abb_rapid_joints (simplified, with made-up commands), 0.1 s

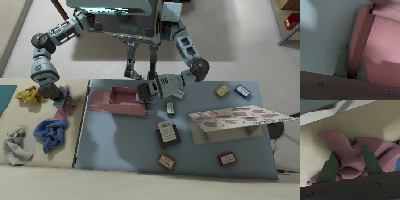R joints 127 44 -96 78 93 -88 -62, 611 -322 53, 0 -1 -100, 100 9 0, 44. L joints 123 39 -94 104 88 -85 70, 517 172 23, 1 0 -100, 10 -100 0, 9. Torso joints 304. Base. Camera 810 310 980, -32 -12 -94, -19 98 -6
T_ROB_R: MoveAbsJ [127.4,44.4,-95.8,78.1,92.8,-87.6,-61.9], v10, fine, tool0;
T_ROB_R: g_MoveTo 44.0;
T_ROB_L: MoveAbsJ [123.0,39.0,-94.1,103.6,88.1,-85.2,70.3], v10, fine, tool0;
T_ROB_L: g_MoveTo 9.1;
Set_torso [304.5];
Set_base [0.0,0.0,0.0];

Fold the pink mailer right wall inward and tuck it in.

T_ROB_R: MoveAbsJ [131.4,43.8,-95.7,79.4,95.3,-91.0,-53.4], v300, fine, tool0;
T_ROB_R: g_MoveTo 29.8;
T_ROB_L: MoveAbsJ [121.7,39.0,-95.2,102.9,87.3,-84.5,70.0], v100, fine, tool0;
T_ROB_L: g_MoveTo 6.7;
